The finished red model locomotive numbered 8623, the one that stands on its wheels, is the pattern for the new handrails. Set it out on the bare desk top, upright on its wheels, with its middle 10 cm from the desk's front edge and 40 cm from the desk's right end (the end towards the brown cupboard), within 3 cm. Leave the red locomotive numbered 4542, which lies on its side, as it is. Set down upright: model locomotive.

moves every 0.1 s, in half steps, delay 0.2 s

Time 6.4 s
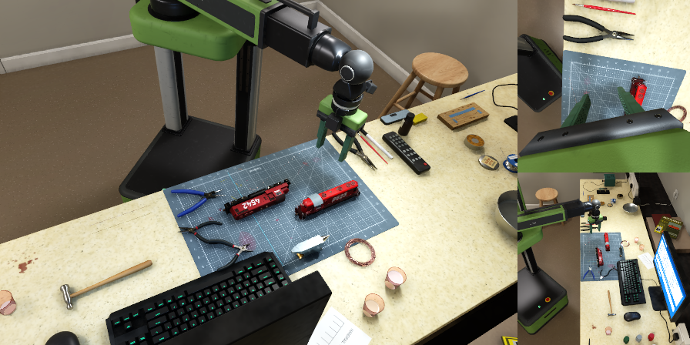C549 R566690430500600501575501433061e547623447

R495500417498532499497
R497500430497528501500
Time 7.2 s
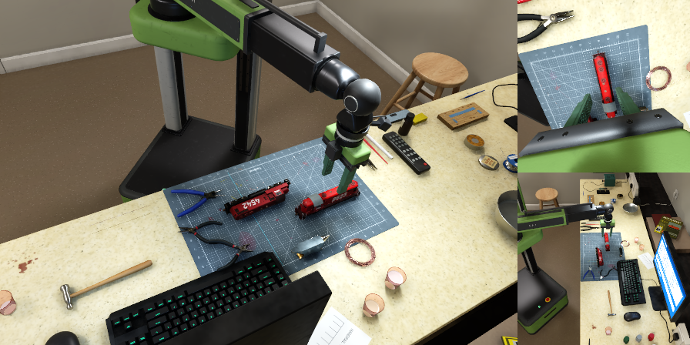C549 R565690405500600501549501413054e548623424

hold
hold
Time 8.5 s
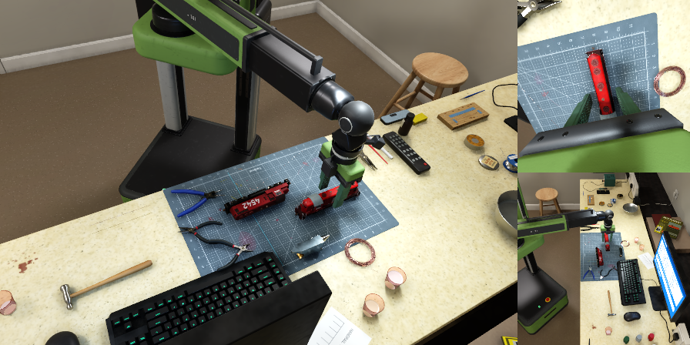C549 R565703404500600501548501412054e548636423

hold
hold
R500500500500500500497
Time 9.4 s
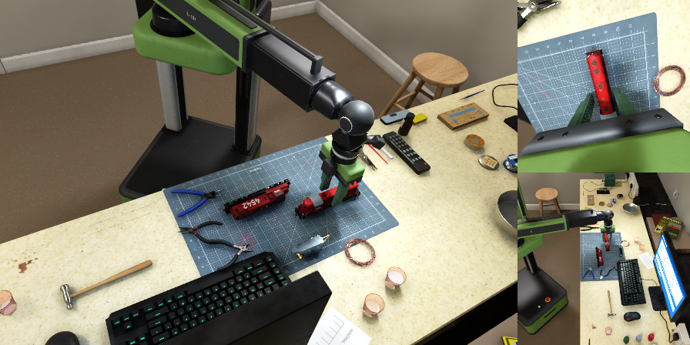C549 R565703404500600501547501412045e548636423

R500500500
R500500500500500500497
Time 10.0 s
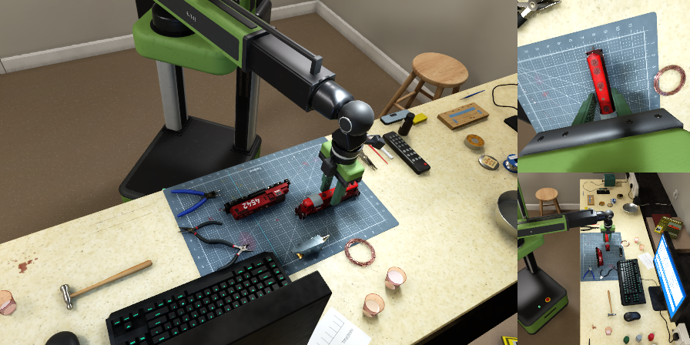C549 R565703404500600501547501412033e548636423

hold
R500500500500500500497
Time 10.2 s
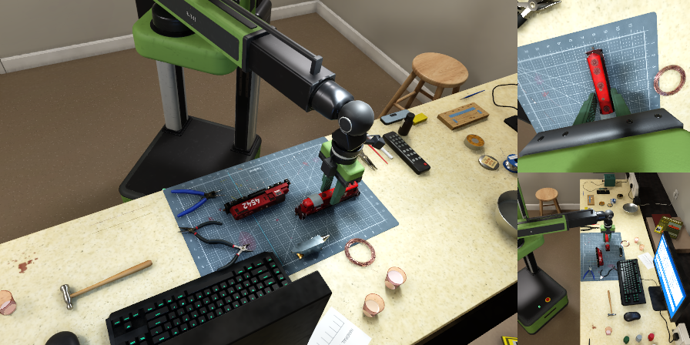C549 R565703404500600501547501412030e548636423

hold
R500500500500500500497
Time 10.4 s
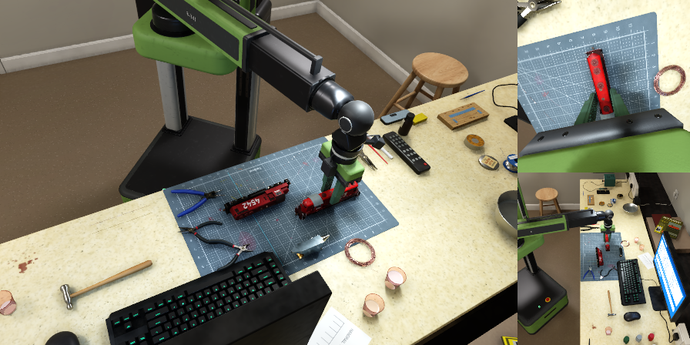C549 R565703404500600501547501412030e548636423

hold
R500500500500500500497
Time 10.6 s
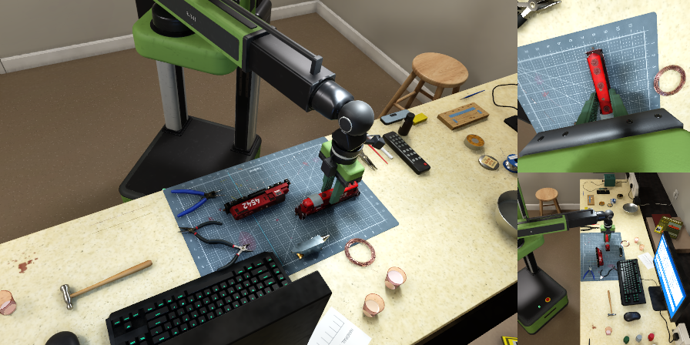C549 R565703404500600501547501412024e548636424

hold
R500500500500500500497
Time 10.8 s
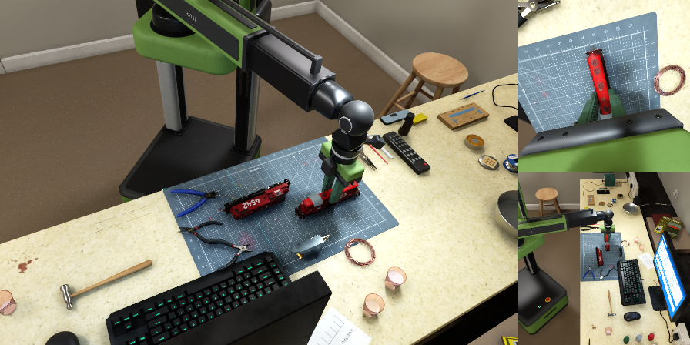C549 R565703404500600501547501412022e548636423

hold
hold
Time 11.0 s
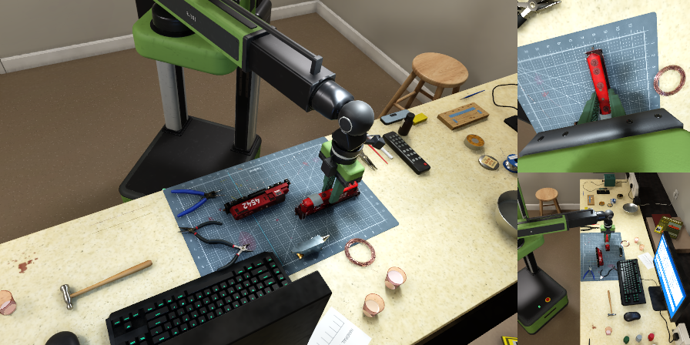C549 R565703404500600501547501412022e548636424

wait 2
R500498500
R500488500e500488500
R500470500e500470500
R500450500e500456500
R500434500e500446500
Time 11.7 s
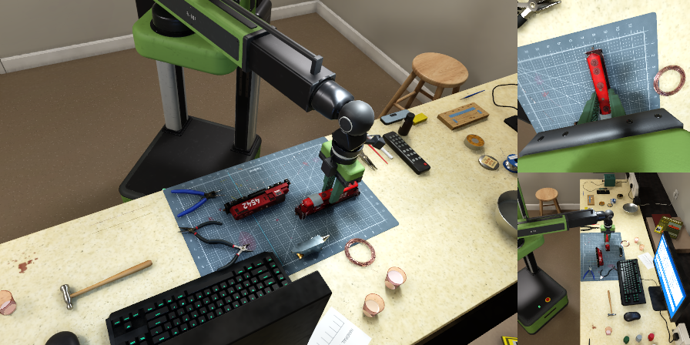C549 R565702404500600501547501412022e548635424

R500428500e499444502
R500428500e499444502
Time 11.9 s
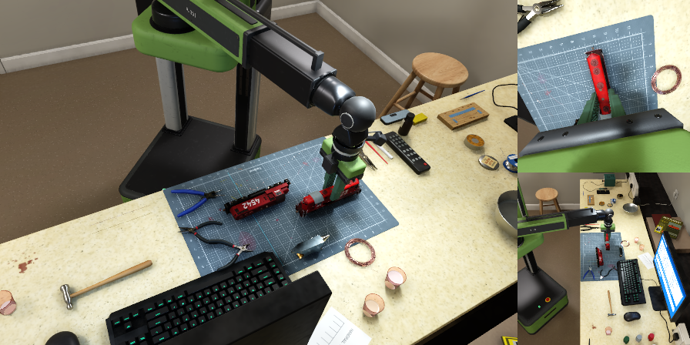C549 R565697404500600501547501412022e548629424

R500436500e499444502
R500450500e499454502
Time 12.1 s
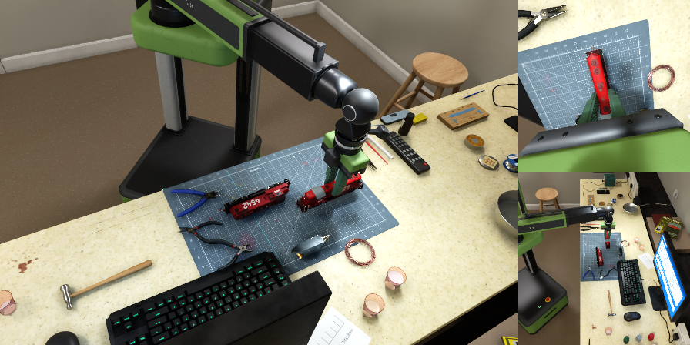C549 R565692404500600501547501412022e548624423

Re499474502
hold
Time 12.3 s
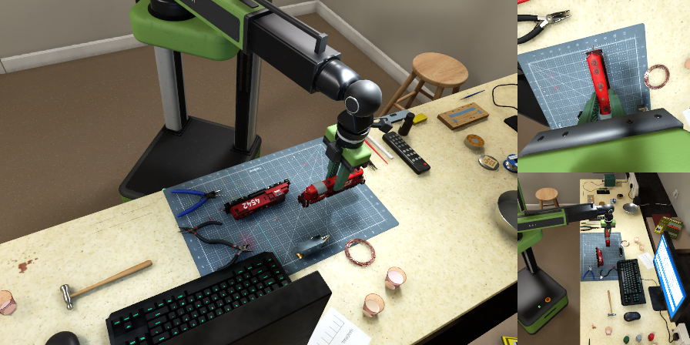C549 R565687404500600501547501412022e548619424

hold
hold
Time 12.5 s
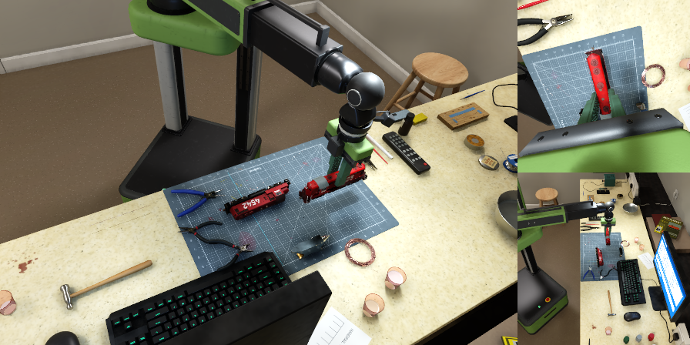C549 R565685404500600501547501412022e548618424

hold
R496500500
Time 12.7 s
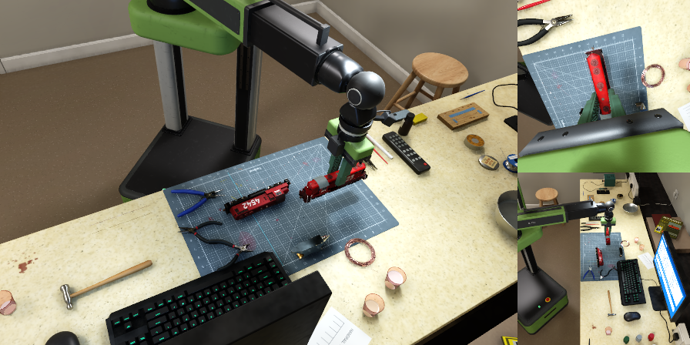C549 R565685404500600501547501412022e548618424

R492500498
R487500495
R483500493
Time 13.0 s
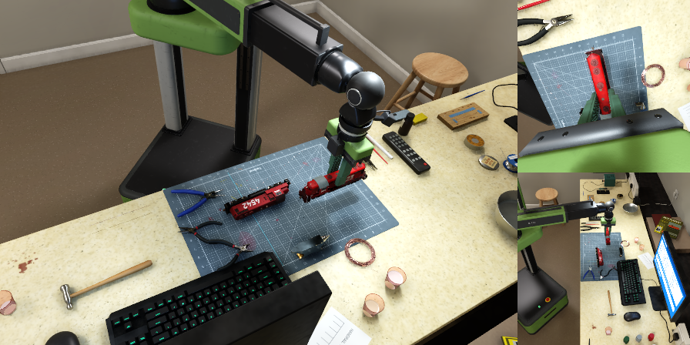C549 R564685404500600501547501412022e548618423

R476500494
R470500493
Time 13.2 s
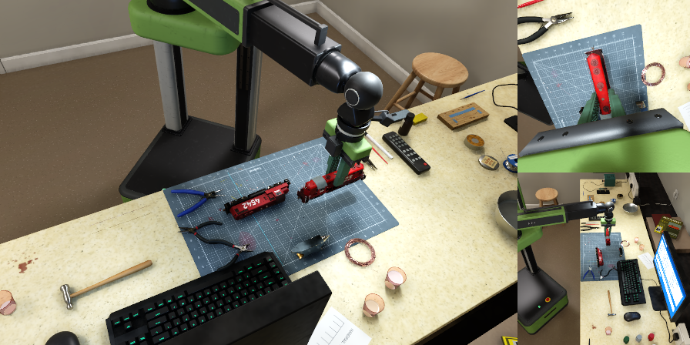C549 R563685403500600501547501412022e547618423

R462500491
R455500487
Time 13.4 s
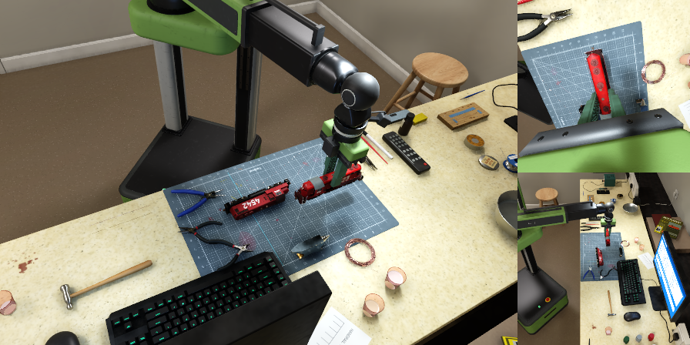C549 R561685403500600501547501412022e546618423

R449500486
R442500484
